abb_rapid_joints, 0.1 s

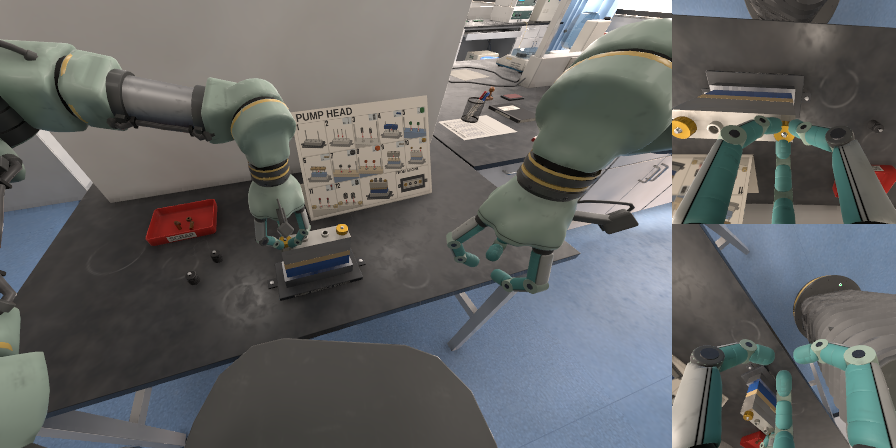R joints 102 49 -70 133 -113 133 81, 328 -208 1031, 0 0 -100, -76 65 0, 24, tips 0 -20 132, 18 10 133, -17 10 132. L joints 117 31 -110 116 -98 91 -166, 422 122 967, 0 0 -100, -79 61 0, 12, tips 0 14 146, 13 -4 146, -12 -8 146. Torso joints 296. Base. Head 3 45. Camera 105 3 1334, 70 4 -71, 5 -100 0
T_ROB_R: MoveAbsJ [101.8,48.5,-70.0,133.3,-112.6,132.6,81.3], vmax, fine, tool0;
T_ROB_R: g_MoveTo 24.3;
T_ROB_R: Set_thumb [0.0,-20.0,132.2];
T_ROB_R: Set_index [17.8,10.0,132.9];
T_ROB_R: Set_middle [-17.2,10.0,132.3];
T_ROB_L: MoveAbsJ [117.2,31.4,-109.7,116.0,-98.0,91.0,-166.4], vmax, fine, tool0;
T_ROB_L: g_MoveTo 12.2;
T_ROB_L: Set_thumb [0.0,14.0,145.7];
T_ROB_L: Set_index [12.9,-3.5,145.7];
T_ROB_L: Set_middle [-12.4,-8.3,146.3];
Set_torso [296.4];
Set_base [0.0,0.0,0.0];
Set_head [3.0,45.0];

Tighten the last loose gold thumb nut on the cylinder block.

T_ROB_R: MoveAbsJ [101.8,48.5,-70.0,133.2,-112.6,132.6,81.2], vmax, fine, tool0;
T_ROB_R: g_MoveTo 24.4;
T_ROB_R: Set_thumb [0.0,-20.2,132.2];
T_ROB_R: Set_index [17.8,9.7,133.0];
T_ROB_R: Set_middle [-16.5,9.8,132.3];
T_ROB_L: MoveAbsJ [117.0,31.3,-109.8,115.6,-98.1,91.1,-164.8], vmax, fine, tool0;
T_ROB_L: g_MoveTo 9.7;
T_ROB_L: Set_thumb [0.0,15.0,145.7];
T_ROB_L: Set_index [13.9,-4.5,145.7];
T_ROB_L: Set_middle [-13.4,-8.3,146.2];
Set_base [0.0,0.1,0.0];
